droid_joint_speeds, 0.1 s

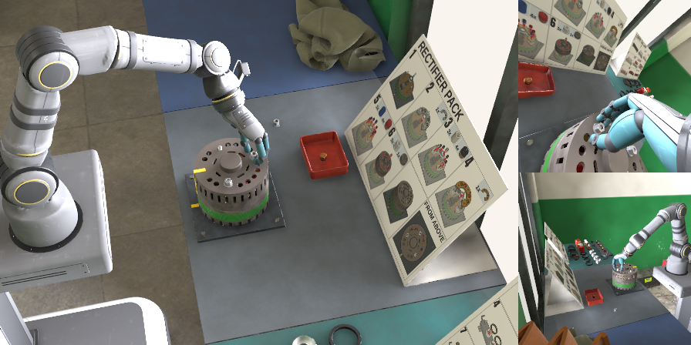R joints -10 14 5 105 -44 59 99, 495 10 130, 0 0 -100, 49 -87 0, 21, tips 13 22 105, 20 56 106, 5 57 105. Torso joints 495. Base. Camera 315 -1001 1279, 12 64 -76, 98 -21 -2

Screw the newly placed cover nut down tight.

[0.06, -0.14, 0.01, 0.09, -0.02, -0.15, -0.25, 0.73, 0.000, 0.000, 0.000, 0.000, 0.000, 0.000, 0.000, 0.000, 0.000, 0.000, 0.000, 0.000, 0.00]
